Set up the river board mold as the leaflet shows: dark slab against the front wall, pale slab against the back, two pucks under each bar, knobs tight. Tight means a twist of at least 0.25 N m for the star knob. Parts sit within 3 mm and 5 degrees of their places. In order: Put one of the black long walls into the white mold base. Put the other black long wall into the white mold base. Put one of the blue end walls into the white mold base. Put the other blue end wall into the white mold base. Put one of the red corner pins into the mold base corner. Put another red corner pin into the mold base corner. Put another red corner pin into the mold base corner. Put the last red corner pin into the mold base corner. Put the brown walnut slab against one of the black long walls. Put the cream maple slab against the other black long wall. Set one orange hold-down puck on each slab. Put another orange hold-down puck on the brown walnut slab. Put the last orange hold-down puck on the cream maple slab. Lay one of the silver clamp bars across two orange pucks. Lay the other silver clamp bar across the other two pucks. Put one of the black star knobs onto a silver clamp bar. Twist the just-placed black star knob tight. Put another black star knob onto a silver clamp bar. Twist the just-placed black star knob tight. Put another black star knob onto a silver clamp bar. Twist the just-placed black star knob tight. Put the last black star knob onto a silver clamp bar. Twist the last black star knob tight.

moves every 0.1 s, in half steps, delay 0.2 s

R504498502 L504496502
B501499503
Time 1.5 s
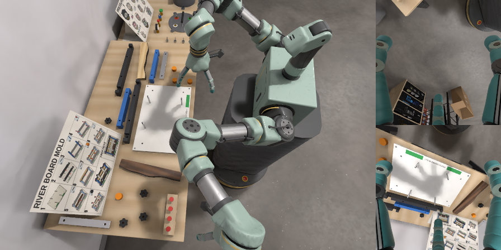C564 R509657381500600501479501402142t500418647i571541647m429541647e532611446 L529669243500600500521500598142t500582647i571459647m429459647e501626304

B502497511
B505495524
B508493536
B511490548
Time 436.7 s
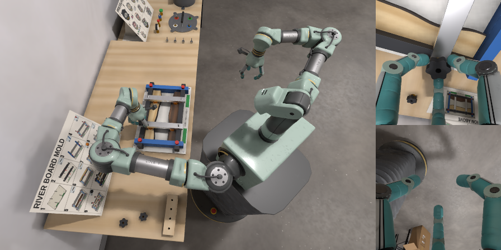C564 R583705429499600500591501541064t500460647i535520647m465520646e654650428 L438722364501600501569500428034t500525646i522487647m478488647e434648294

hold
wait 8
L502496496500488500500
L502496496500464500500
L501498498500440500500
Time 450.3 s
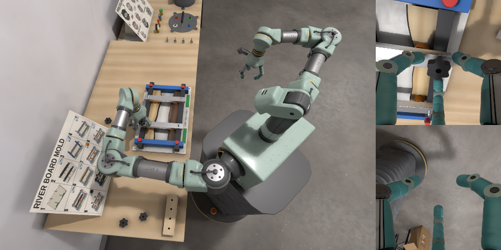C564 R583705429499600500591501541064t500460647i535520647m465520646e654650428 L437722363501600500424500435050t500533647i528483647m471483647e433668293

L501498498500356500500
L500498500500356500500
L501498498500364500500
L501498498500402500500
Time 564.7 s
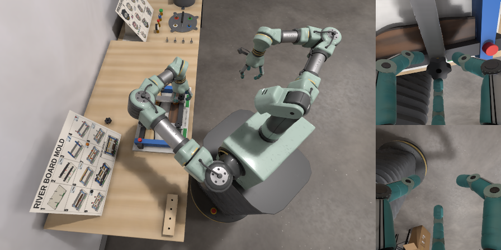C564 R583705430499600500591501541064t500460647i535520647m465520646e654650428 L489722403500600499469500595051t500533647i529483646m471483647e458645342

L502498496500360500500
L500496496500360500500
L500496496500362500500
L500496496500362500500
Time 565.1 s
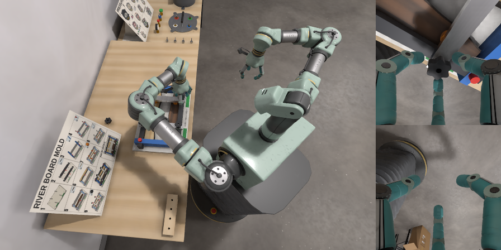C564 R583705430499600500591501541064t500460647i535520647m465520646e654650428 L489722403500600499410500544051t500533647i529483646m471483647e457647342

L500498496500362500500
L500496496500360500500
L499496497500362500500
L499498497500362500500
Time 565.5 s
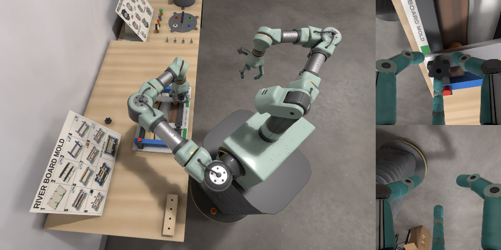C564 R583705429499600500591501541064t500460647i535520647m465520646e654650428 L489722402500600499405500467051t500533647i529483646m471483647e456650341

L499500497500386500500
L499498497500426500500
hold
hold
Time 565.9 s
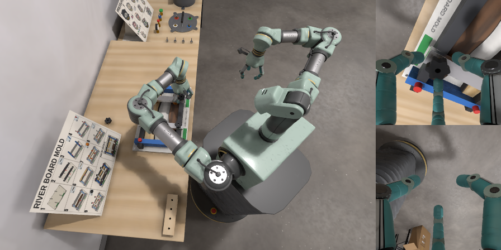C564 R583705430499600500591501541064t500460647i535520647m465520646e654650428 L489722402501600500452500412051t500533647i529483646m471483647e455654341

hold
hold
Lt500495500i496502500m504503500
hold
Lt500495500m504503500
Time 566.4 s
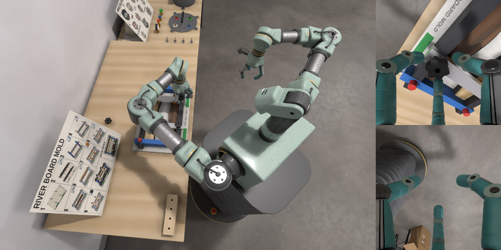C564 R583705430499600500591501541064t500460647i535520647m465520646e654650428 L489722402501600500459500409050t500532647i529483646m471483647e455655341

Lt500495500i497502500m504502500
Lt500495500i497502500m504502500
Lt500495500i497502500m504502500
Lt500495500i497502501m504502500
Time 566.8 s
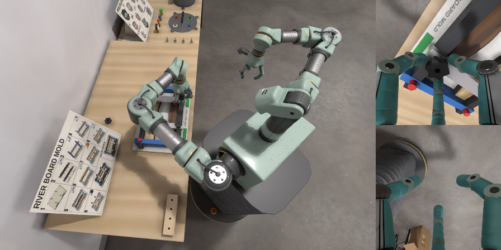C564 R583705430499600500591501541064t500460647i535520647m465520646e654650428 L489722402501600500459500409038t500525647i524486646m476486647e455655341

Lt500500499i497502501m500500499
Lt500500499i496502500m500500499
Lt500492497i493504497m509505497
Lt500487496i488507494m515509494
Lt500486495i486508493m516510493
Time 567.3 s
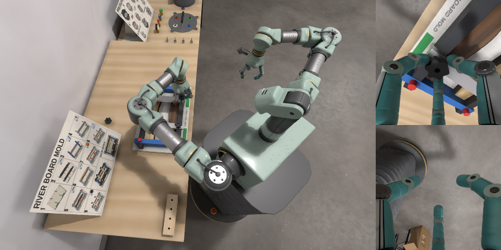C564 R583705429499600500591501541064t500460647i535520647m465520646e654650428 L489722402501600500459500409034t500523647i522488647m477487647e455655341

hold
hold
L501498498502520501500
L501498498502554501500
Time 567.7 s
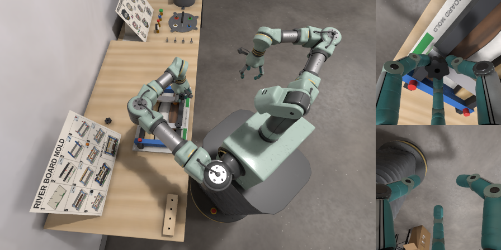C564 R583705429499600500591501541064t500460647i535520647m465520646e654650428 L489722402501600500459500409030t500521647i521488647m479487646e455655341

L501498498502588501500
L501498498500608500500
L501498498500614500500t500486494i486510492m517508492
L501498498500616500500t500488495i489509494m516507494
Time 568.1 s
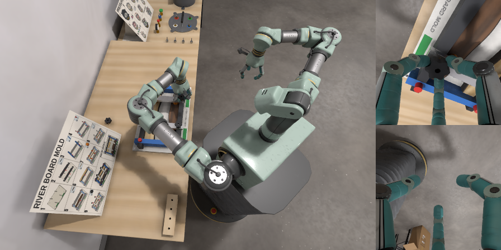C564 R583705429499600500591501541064t500460647i535520647m465520646e654650428 L489722402500600500439500421030t500521647i520488646m478489646e455653341

L502498496500616500500t500486495i487510493m517507493
L502498496500616500500t500484493i485511491m520509491
L502498496500616500500t500483492i483512490m522510489
L502498496498616499500
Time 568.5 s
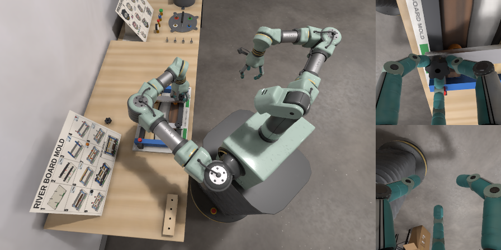C564 R583705430499600500591501541064t500460647i535520647m465520646e654650428 L489722402500600500403500474030t500521647i519488646m478489646e456650341

L503498495498616499500i483513490
L503498495498614499500
L503498495500614500500
L501498494500616500500
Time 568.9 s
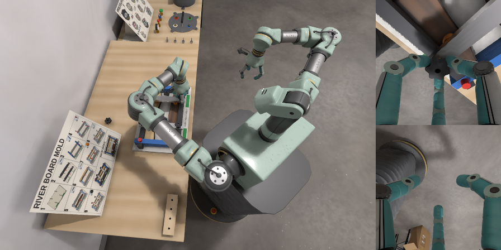C564 R583705430499600500591501541064t500460647i535520647m465520646e654650428 L489722403500600499408500539029t500521647i519488646m479489646e457648342

L501500494500616500500
L501500494498616499500
L501500494498616499500m521509490
L501500494498616499500
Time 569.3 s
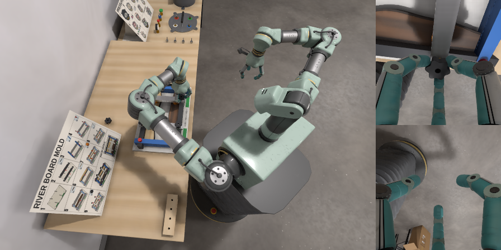C564 R583705430499600500591501541064t500460647i535520647m465520646e654650428 L489722403499600500451500587029t500521647i519488646m479489646e457645342

L501498494500616500500
L499498493500614500500
L499500493500614500500
L499500493500614500500
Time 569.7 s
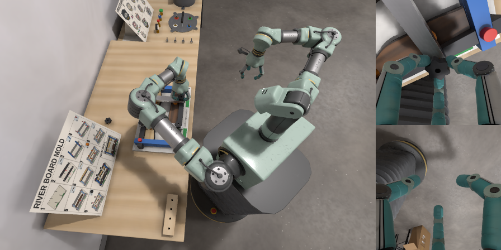C564 R583705430499600500591501541064t500460647i535520647m465520646e654650428 L489722403500600500515500599029t500521647i520489646m479489646e458644342

L499500493500616500500
L499500493499616502500
L499498493499616502500
L498498495499614502500
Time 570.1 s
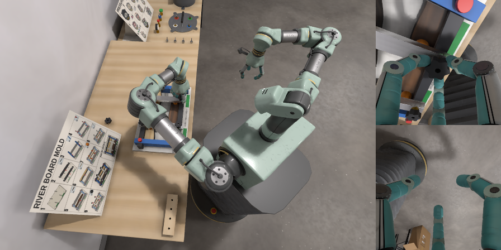C564 R583705430499600500591501541064t500460647i535520647m465520646e654650428 L490722403500600501572500569029t500521647i520489646m479489646e458642342

L498500495500614500500
L497500494500616500500
L497500494500616500500i483513490
L498498495500616500500
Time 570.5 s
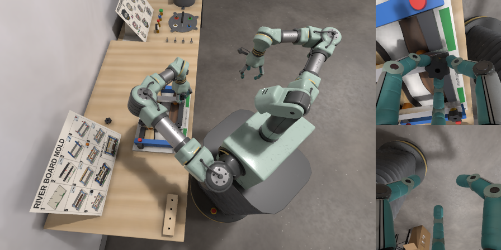C564 R583705430499600500591501541064t500460647i535520647m465520646e654650428 L490722403500600500599500510029t500521646i520489646m479489646e459641342

L497498496500614500500
L497500496500616500500
L497498496500616500500
L499498497500612500500
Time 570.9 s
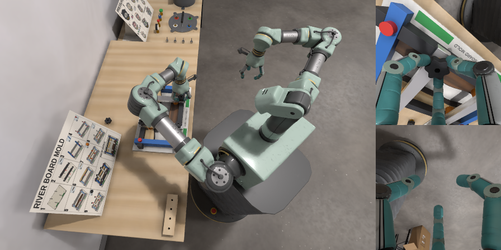C564 R583705430499600500591501541064t500460647i535520647m465520646e654650428 L490722402500600500585500447029t500521646i521489646m480488646e459640342

L499498497500582500500
L499498497502546501500t500485493i484512491m517508492
Lt500488495i488510493m514506494
hold
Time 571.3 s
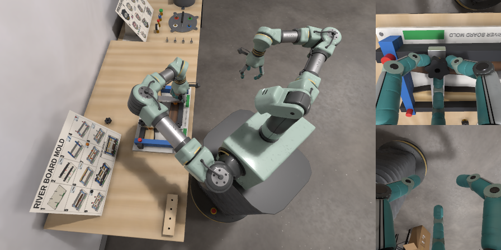C564 R583705429499600500591501541064t500460647i535520647m465520646e654650428 L489722402501600500538500407029t500521646i521489646m480488646e460639342

L499498497500500500500
hold
hold
Lt500493497i492505496m507504497
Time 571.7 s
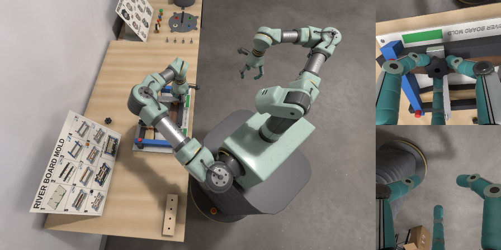C564 R583705429499600500591501541064t500460647i535520647m465520646e654650428 L489722402500600501531500405030t500521646i521489646m480488646e460639342

L501498498500494500500t500499500i499500500m501500500
L501498498500456500500t500501500i501499500m499499500
L499498497500414500500t500502500i502499500m498499500
L499498497500380500500t500503500i503498500m497499500
L499498497500366500500t500508500i506496500m494497500
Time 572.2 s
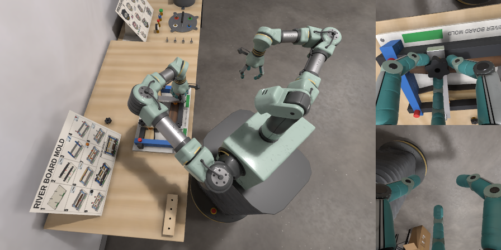C564 R583705429499600500591501541064t500460647i535520647m465520646e654650428 L489722402500600500536500407033t500523647i522489646m479487647e460639343

L499498497502362501500t500510499i507494500m493496500
L499498497502360501500i504496500m496498500
L500496496502362501500t500502500i501499500
L500496496500362500500i499500500
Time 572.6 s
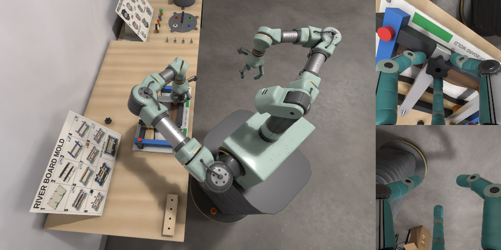C564 R583705430499600500591501541064t500460647i535520647m465520646e654650428 L489722403500600500588500453047t500531647i528485646m473484647e460640342

L500496496500362500500
L500498496500360500500
L500498496500360500500
L502498496500362500500
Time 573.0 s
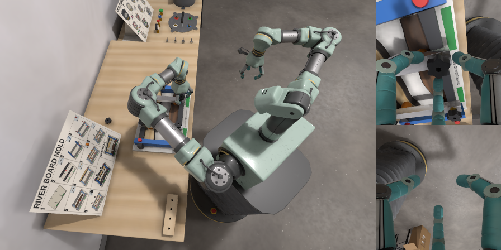C564 R583705429499600500591501541064t500460647i535520647m465520646e654650428 L489722402499600500596500530051t500533647i529483646m472483647e459641342

L499498497500362500500
L501498498502362501500
L499498497502360501500
L502496496500362500500
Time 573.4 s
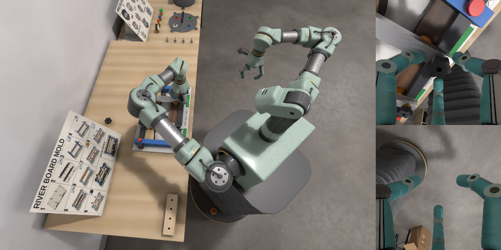C564 R583705430499600500591501541064t500460647i535520647m465520646e654650428 L489722403500600499546501589050t500533647i529483646m472483647e458643342

L499496497500362500500
L499496497500362500500
L499496497500360500500
L499498497500360500500
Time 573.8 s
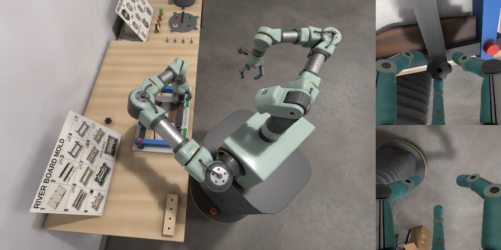C564 R583705430499600500591501541064t500460647i535520647m465520646e654650428 L489722403500600500478500598050t500533647i529483646m472483647e457645342

L500498496500362500500
L500498496500362500500
L500498496500362500500
L501496498500362500500
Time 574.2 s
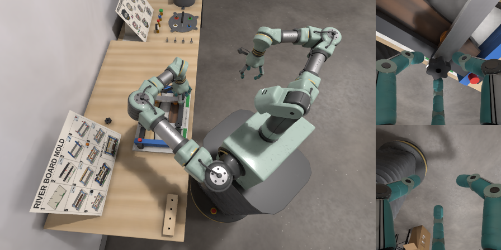C564 R583705430499600500591501541064t500460647i535520647m465520646e654650428 L489722403500600499410500544050t500533647i529483646m472483647e457647341

L499498497500362500500
L499496497500360500500
L499498497500360500500
L500498496500368500500
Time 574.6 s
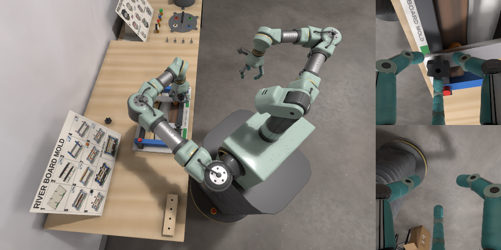C564 R583705429499600500591501541064t500460647i535520647m465520646e654650428 L489722402501600499405500468050t500533647i529483646m472483647e456650341

L500498496500406500500
L499498497500448500500
hold
L501498498
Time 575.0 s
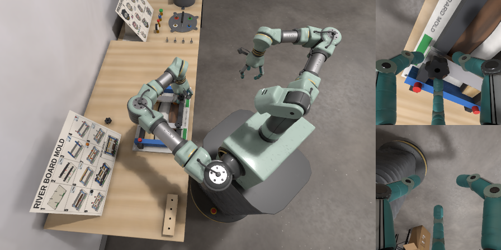C564 R583705430499600500591501541064t500460647i535520647m465520646e654650428 L489722402501600500452500412050t500533647i529483646m472483647e455654341

hold
hold
hold
Lt500495500i497502500m503502500
Lt500494500i496502500m504503500
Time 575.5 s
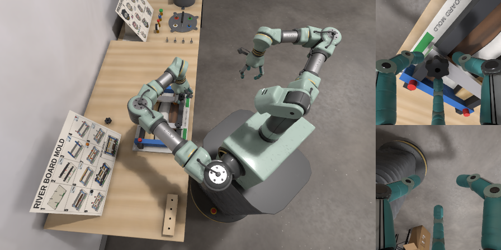C564 R583705430499600500591501541064t500460647i535520647m465520646e654650428 L489722402501600500459500409050t500533647i529483646m472483647e455654341

Lt500494500i496502500m504503500
Lt500494500i496502500m504503500
Lt500494500i496502500m504502500
Lt500494500i496502500m504502500
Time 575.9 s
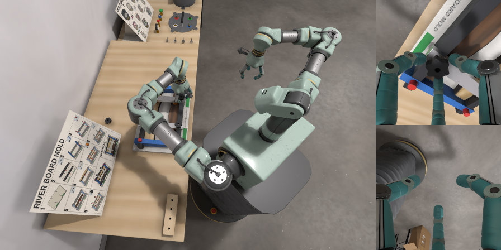C564 R583705430499600500591501541064t500460647i535520647m465520646e654650428 L489722402501600500459500409040t500527647i525485646m476486647e455654341

Lt500500499i496503500m501500500
Lt500493497i493504497m508504497
Lt500487494i486508493m515509492
Lm515509493
hold
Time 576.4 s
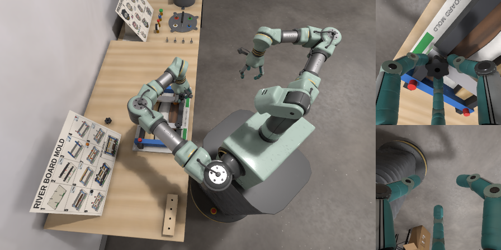C564 R583705429499600500591501541064t500460647i535520647m465520646e654650428 L489722402501600500459500409035t500524647i523487647m478487647e455654341

hold
L500496496502520501500
L500496496502554501500
L500498496500588500500
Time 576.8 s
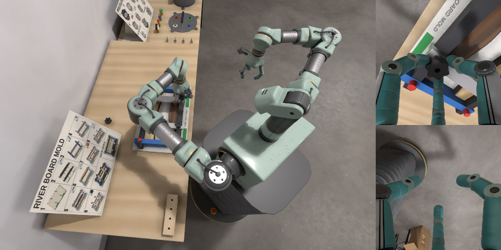C564 R583705430499600500591501541064t500460647i535520647m465520646e654650428 L489722402501600500459500409032t500523646i522487646m479488646e455654341

L500498496500608500500i488509495
L501498498500614500500
L500498496500616500500t500490496i490510495m516505494
L500498496500616500500
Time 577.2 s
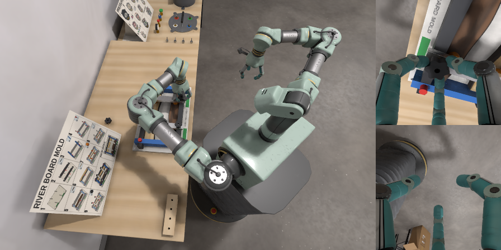C564 R583705430499600500591501541064t500460647i535520647m465520646e654650428 L489722402500600500427500431031t500521646i520486645m478490646e455652341

L500498496500616500500
L502498496500616500500t500489495i488511493m519506492
L500498496500616500500t500487494i486512492m520507490
L501498494500616500500t500485493i484512491m522508489
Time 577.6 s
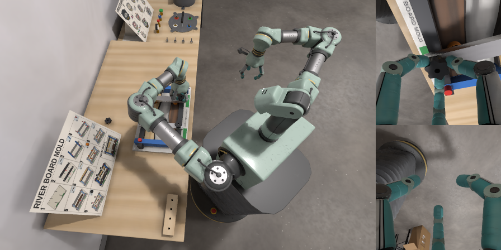C564 R583705430499600500591501541064t500460647i535520647m465520646e654650428 L489722403500600500400500491030t500521646i520487646m478490646e456649341

L501498494500614500500
L501498494500614500500t500485494m522507490
L501498494500616500500
L499500493500616500500
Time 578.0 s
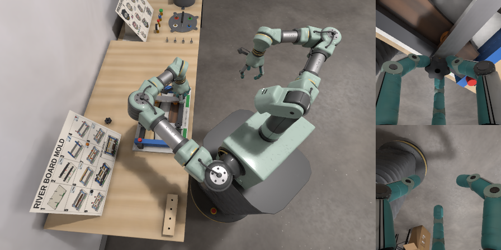C564 R583705430499600500591501541064t500460647i535520647m465520646e654650428 L489722403500600500412500547030t500521646i520488645m478490646e457647342

L499500493500616500500
L499500493500616500500
L499500493499616502500
L499500493499616502500
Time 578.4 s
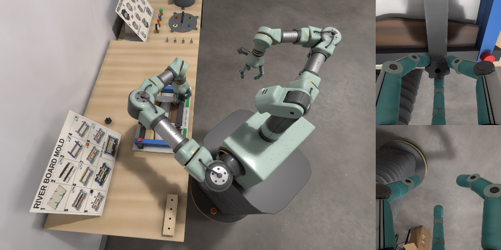C564 R583705430499600500591501541064t500460647i535520647m465520646e654650428 L489722403500600500459500591029t500521646i520488645m479489646e457645342

L498500492499614502500
L497498494498614499500
L497500494498614499500
L497500494498616499500
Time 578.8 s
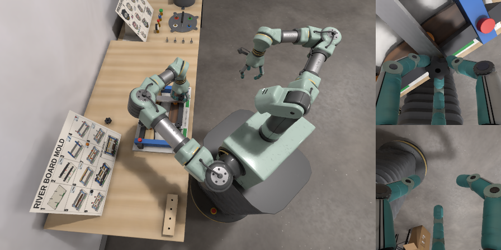C564 R583705430499600500591501541064t500460647i535520647m465520646e654650428 L489722403499600500531500595029t500521646i520488645m479489646e458643342

L497498494500616500500
L497498494500616500500
L496500495502614501500
L496500495502614501500
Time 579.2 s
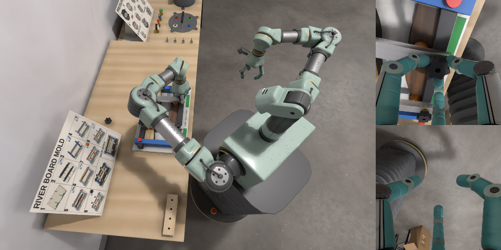C564 R583705430499600500591501541064t500460647i535520647m465520646e654650428 L490722403500600500583500556029t500522646i520488645m480489646e459642342

L496500495501616503500
L496500495499616502500
L497498496499616502500
L497498496500614500500
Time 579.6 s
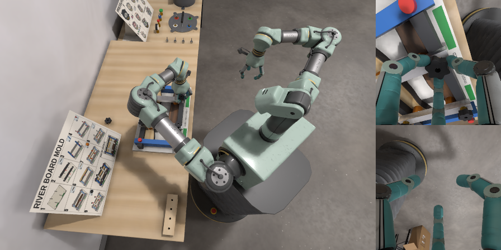C564 R583705429499600500591501541064t500460647i535520647m465520646e654650428 L490722403500600501600500494029t500522646i521489645m480489646e459641342

L497500496500616500500
L497498496500616500500
L497498496502612501500
L499498497502582501500
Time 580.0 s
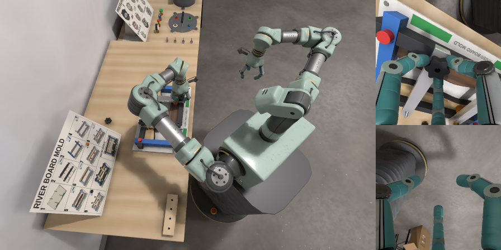C564 R583705430499600500591501541064t500460647i535520647m465520646e654650428 L489722402501600500575500434029t500521646i521488645m481489646e460640342

L499498497500546500500m519509490
Lt500490495i488508494m513506494
L499498497500504500500t500490496i489508495
hold
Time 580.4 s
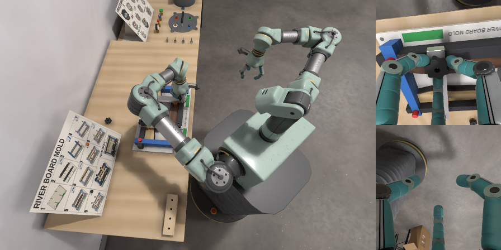C564 R583705429499600500591501541064t500460647i535520647m465520646e654650428 L489722402500600500532500405029t500521646i521488645m481488646e460639342

hold
L501498498t500494498i493504497m507503497
L501496498500492500500t500499500i499500500m501500500
L501498498500456500500t500501500i501499500m499499500
L499498497500414500500t500502500i502499500m498499500
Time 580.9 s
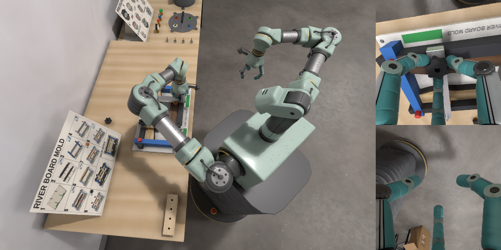C564 R583705429499600500591501541064t500460647i535520647m465520646e654650428 L489722402501600500531500405030t500522646i521488646m480488646e460639342

L500498496500380500500t500503500i503498500m497499500
L500498496500366500500t500508499i506496500m494497500
L500498496502362501500t500509499i507495500m493497500
L499498497502360501500i504497500m496498500
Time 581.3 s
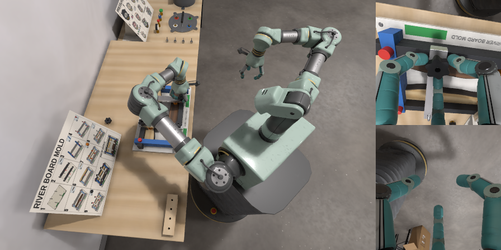C564 R583705430499600500591501541064t500460647i535520647m465520646e654650428 L489722402500600500563500423037t500525647i525487646m478486646e460640342

L499496497500360500500t500502500i500499500
L502496496500362500500
L502496496500362500500m499500500
L502498496500362500500
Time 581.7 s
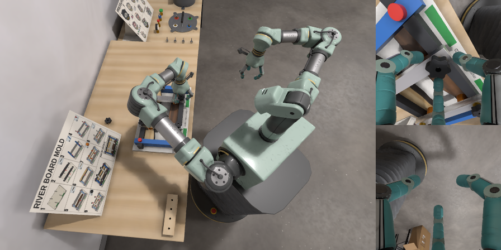C564 R583705430499600500591501541064t500460647i535520647m465520646e654650428 L489722402500600501598500481051t500534646i530483646m472484646e459641342

L499498497500360500500
L499498497500360500500
L499498497500362500500
L499498497500362500500
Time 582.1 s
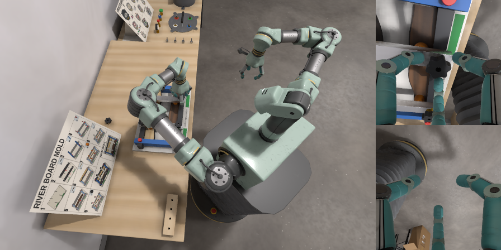C564 R583705430499600500591501541064t500460647i535520647m465520646e654650428 L489722403500600500577500564050t500533646i529483646m471484646e459642342

L502498496500362500500
L500498496500362500500
L500498496500362500500
L499498497500362500500
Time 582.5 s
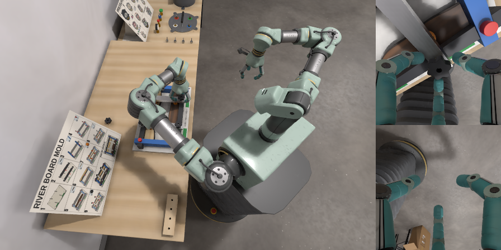C564 R583705430499600500591501541064t500460647i535520647m465520646e654650428 L489722403500600500508500600050t500533646i529483646m471484646e458644342

L501498498500360500500
L501498498499360502500
L501498498500360500500
L499496497500362500500
